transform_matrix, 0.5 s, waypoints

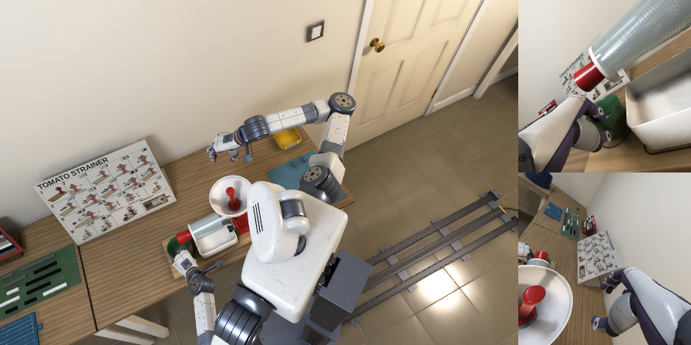R 457 -229 1194, 17 4 -98, 87 46 17, 51, tips 15 14 124, 23 80 126, 6 80 125, -10 40 66, -21 39 60. L 488 103 856, 44 -15 -89, -85 26 -46, 0, tips 14 -39 124, 23 -52 126, 6 -53 125, -10 -43 56, -22 -42 51. Base. Camera -89 256 2270, 32 -40 -86, -85 -52 -7
right matrix: -0.461 0.870 0.174 0.457 0.887 0.461 0.043 -0.229 -0.043 0.174 -0.984 1.194; gripper: 0.051; thumb: 0.015 0.014 0.124; index: 0.023 0.080 0.126; middle: 0.006 0.080 0.125; ring: -0.010 0.040 0.066; little: -0.021 0.039 0.060
left matrix: -0.300 -0.848 0.438 0.488 -0.954 0.261 -0.148 0.103 0.011 -0.462 -0.887 0.856; gripper: 0.000; thumb: 0.014 -0.039 0.124; index: 0.023 -0.052 0.126; middle: 0.006 -0.053 0.125; ring: -0.010 -0.043 0.056; little: -0.022 -0.042 0.051
base: 0.000 0.000 0.000

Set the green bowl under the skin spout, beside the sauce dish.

right matrix: -0.461 0.870 0.174 0.456 0.887 0.460 0.043 -0.229 -0.043 0.174 -0.984 1.194; middle: 0.006 0.081 0.125; little: -0.021 0.039 0.059
left matrix: -0.300 -0.847 0.439 0.487 -0.954 0.261 -0.148 0.107 0.011 -0.463 -0.886 0.856; thumb: 0.015 -0.049 0.120; index: 0.022 -0.046 0.124; middle: 0.005 -0.047 0.122; ring: -0.010 -0.042 0.056; little: -0.021 -0.041 0.051
